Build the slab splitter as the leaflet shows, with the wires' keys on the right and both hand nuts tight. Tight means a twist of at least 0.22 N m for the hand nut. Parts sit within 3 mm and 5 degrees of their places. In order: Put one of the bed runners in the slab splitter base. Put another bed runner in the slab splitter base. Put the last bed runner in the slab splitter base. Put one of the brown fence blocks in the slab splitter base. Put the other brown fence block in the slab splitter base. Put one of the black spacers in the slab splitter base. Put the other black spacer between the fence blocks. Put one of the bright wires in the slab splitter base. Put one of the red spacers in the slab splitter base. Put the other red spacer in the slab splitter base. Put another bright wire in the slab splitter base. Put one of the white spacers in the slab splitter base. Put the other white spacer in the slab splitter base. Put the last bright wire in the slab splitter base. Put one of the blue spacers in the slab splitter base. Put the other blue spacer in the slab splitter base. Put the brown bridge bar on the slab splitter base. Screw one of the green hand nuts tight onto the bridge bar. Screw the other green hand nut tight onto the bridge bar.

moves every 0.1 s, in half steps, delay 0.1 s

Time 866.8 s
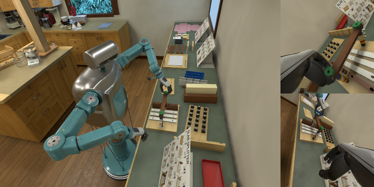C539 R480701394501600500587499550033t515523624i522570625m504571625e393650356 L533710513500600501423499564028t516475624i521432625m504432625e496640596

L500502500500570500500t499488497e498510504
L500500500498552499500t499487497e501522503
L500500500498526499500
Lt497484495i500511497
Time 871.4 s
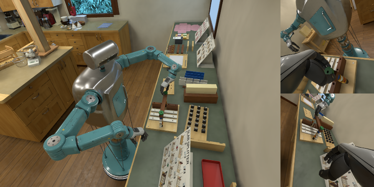C539 R480701394501600500587499550033t515523624i522570625m504571625e393651356 L533710514500600500578500562024t519472624i521434625m504432625e509651578

hold
L504500495498506499500
hold
hold
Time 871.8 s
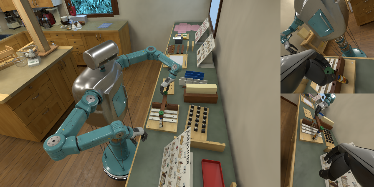C539 R480701394501600500587499550033t515523624i522570625m504571625e393651356 L533710514500600500581500559024t519472624i521434625m504432625e509651577

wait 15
Lt495486496i500510497m501506498
Lt498497499i500502499m500502499
Lt500501500i500499500m500499500
Lt499502500i500499500m500498500
Lt498502500i500499500m500498500
Lt498502500i500498500m500497500
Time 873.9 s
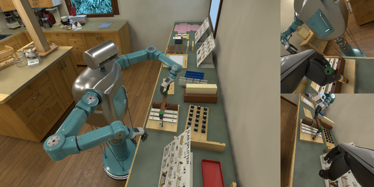C539 R480701394501600500587499550033t515523624i522570625m504571625e393651356 L533710514500600500581500558028t521474624i522432625m504431625e510651576

Lt497507500i500493500m500494500
Lt495511500i499489500m500492500
Lt495511500i499492500
Lt497505500i500496500m500496500
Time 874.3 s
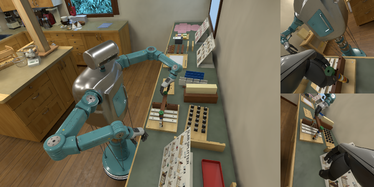C539 R480701394501600500587499550033t515523624i522570625m504571625e393651356 L533710513500600500582500558040t518480624i521425625m504425625e510651576

hold
hold
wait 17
L500472500
L501448503500498500500
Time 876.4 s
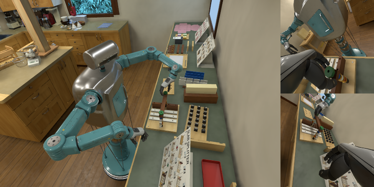C539 R480701394501600500587499550033t515523624i522570625m504571625e393651356 L533710513500600500582500558049t516486624i521421625m504421625e510651576

L502448510500486500500
L502464521500474500500e483480534
L500474529500468500500e476482544
L499478532500466500500
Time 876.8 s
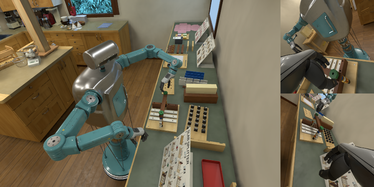C539 R480701394501600500587499550033t515523624i522570625m504571625e393651356 L534701515500600500576500565049t516486624i521421625m504421625e508647580

L498482534500466500500
L497482536500466500500
L494484537500466500500
L494488537500466500500
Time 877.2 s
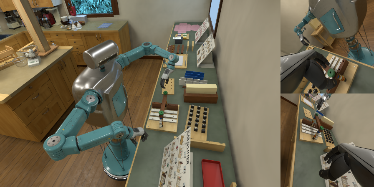C539 R480701394501600500587499550033t515523624i522570625m504571625e393650356 L533696523500600500557500582049t516486624i521421625m504421625e501645591

L495490535500468500500
L497490536500468500500
L497490536499466502500
L494492537500466500500
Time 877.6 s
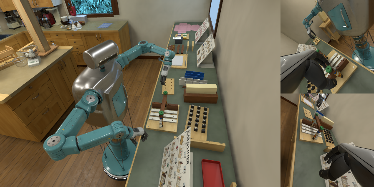C539 R480701394501600500587499550033t515523624i522570625m504571625e393650356 L532694530501600500535500594049t516486624i521421625m504421625e493646600

L493492536500468500500
L494492539500468500500
L494492539500466500500
L493494541500466500500
